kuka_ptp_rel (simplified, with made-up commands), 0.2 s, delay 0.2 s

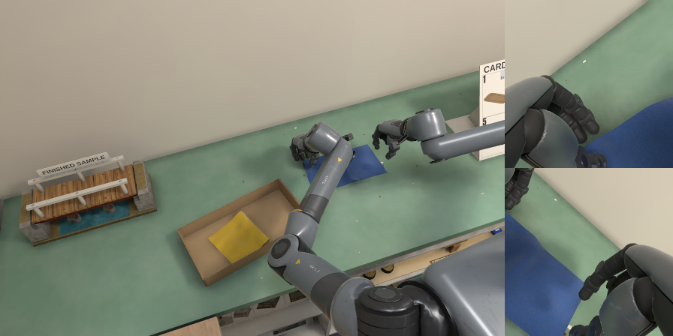R joints 76 74 -91 124 43 -58 85, 575 -160 89, 0 0 -100, 100 0 0, 17, tips 17 23 124, 26 69 125, 6 44 75, -13 40 67. L joints 51 22 -49 78 25 -75 54, 686 37 28, -5 0 -100, -100 0 5, 22, tips 17 -27 124, 25 -66 125, 6 -66 124, -14 -67 121. Torso joints 654. Camera -50 464 1027, 60 -19 -77, -38 -92 -7

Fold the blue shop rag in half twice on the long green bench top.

R: PTP_REL {A1 0.01, A2 0.02, A3 0.00, A4 0.06, A5 -0.03, A6 -0.04, A7 0.04}
R: GRIP(17.2)
L: PTP_REL {A1 1.45, A2 -0.37, A3 -0.04, A4 -2.63, A5 0.00, A6 2.81, A7 -1.66}
L: GRIP(23.0)
